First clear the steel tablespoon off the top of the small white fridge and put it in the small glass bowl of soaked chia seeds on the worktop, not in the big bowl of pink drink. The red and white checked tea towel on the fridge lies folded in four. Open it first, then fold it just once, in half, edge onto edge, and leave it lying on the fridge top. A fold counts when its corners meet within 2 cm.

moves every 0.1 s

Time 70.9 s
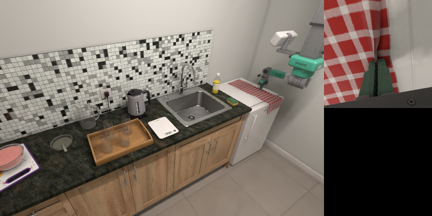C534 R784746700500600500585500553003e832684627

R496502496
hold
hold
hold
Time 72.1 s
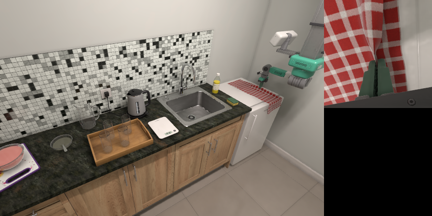C534 R778735696500600500585500553003e832682628

R479453488499500500500e500479509
R477454487e497480511
R474456485e497471513
R470459482e497467513
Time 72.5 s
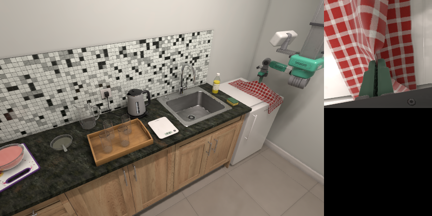C534 R769717690500600500585500553003e832673632

R467463481e496462513
R464467479e490464515
R462469478e487471515
R461472477e484479515
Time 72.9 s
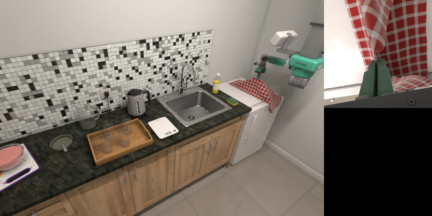C534 R755704682500600500585500553003e829659637

R458479475e482473516
R456487475499501500500e479474516
R456499475e476489517
R456510474e474503517
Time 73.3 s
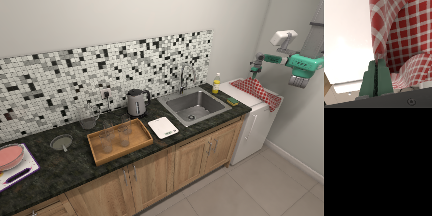C534 R737700672500600499585500552003e820651644

R458520475e473508517
R460526476
R463529478
R465532479
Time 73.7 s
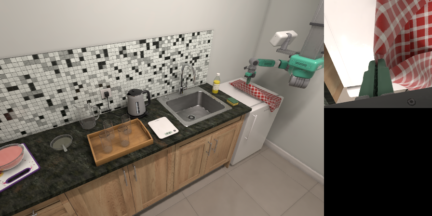C534 R721711662500600499585500552003e808655651

R467536480
R469539482501501501500e473519508
R473542484e475523505
R476544486e476531502
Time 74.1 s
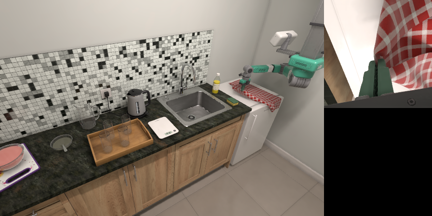C534 R709727655500600500586500551003e797664654

R478543487500500500500
R481540488
R484531491
R490522494
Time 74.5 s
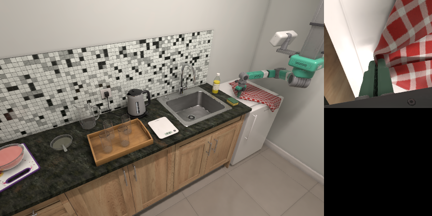C534 R702742651500600500586500551003e788675654

R495511497
R498504499
hold
hold
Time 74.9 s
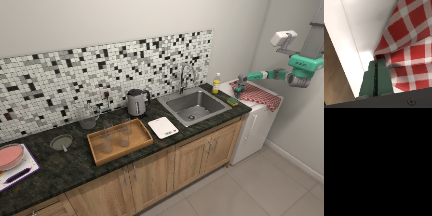C534 R701744651500600500586500551003e787677654

hold
hold
R500500500500500500540
R500500500500500500540
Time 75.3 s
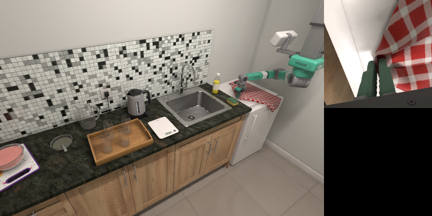C534 R701744651500600500586500551017e787677654

R500500500500500500540
R500500500500500500527
hold
hold
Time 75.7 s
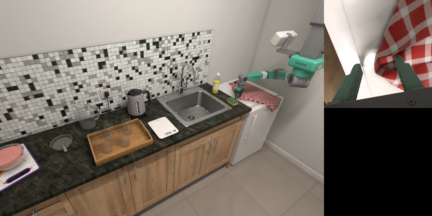C534 R701744651500600500586500551055e787677654

R500499500
R500490500
R500477500500500500540
R503468504500503500540e505484503
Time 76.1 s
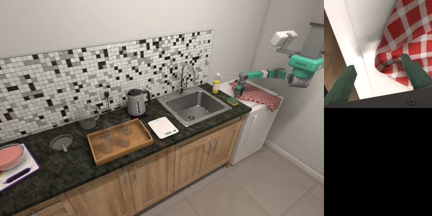C534 R701738651500600500586500551086e787675654

R508467508500507500525e509480503
R514474514500512500500e515486500
R518482519500516500500e517491498
R521489521499518500500
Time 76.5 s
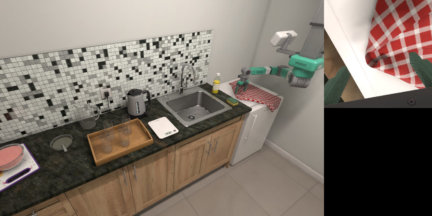C534 R707728657499600500594501535100e793669654

R521492522499519500500
R521493522500519499500
R521494522500519499500
R521493522500519500500
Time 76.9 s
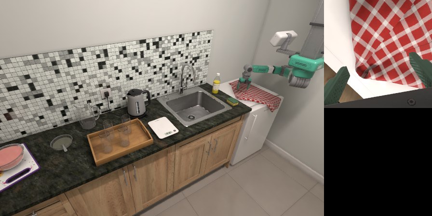C534 R715725665500600499600500509100e800668652

R522494522500519500500
R521493522500519500500e515495495
R521493522500519499500e512494496
R521493522500519499500e511495496
